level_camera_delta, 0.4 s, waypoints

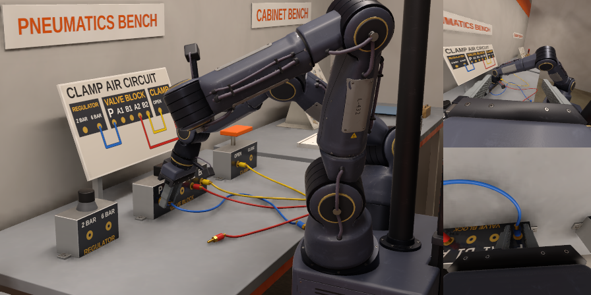R -146 538 1642, -33 93 18, -49 0 -87, 27. L -17 186 1252, 16 7 98, 99 -5 -16, 110. Base. Camera 587, 0 23 97, 100 0 0

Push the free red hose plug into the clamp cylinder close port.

R504493498500499500503 L500500500
